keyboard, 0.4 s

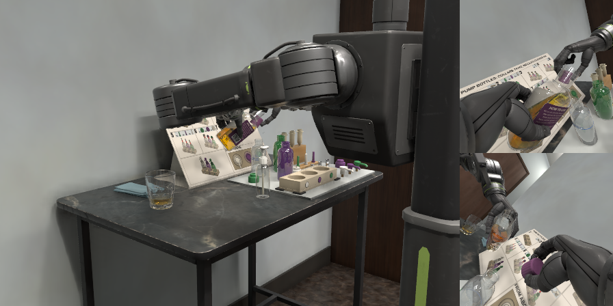R 92 209 1555, -63 77 -10, -76 -64 -12, 27, tips 12 20 104, 20 59 105, 5 60 105, -8 36 47, -18 35 43. L 20 226 1438, 21 86 47, 40 37 -84, 39, tips 12 -13 105, 18 -65 106, 4 -64 106, -11 -63 102, -24 -60 92. Base. Camera 397, 0 20 98, 100 1 0

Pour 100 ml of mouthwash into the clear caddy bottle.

R> d1 x15 thumb 2 0 0 L> a15 f35 w24 q3 j5 x16 thumb 4 -14 -15 index 0 11 -5 middle 0 6 -2 ring 0 4 0 little 0 1 0
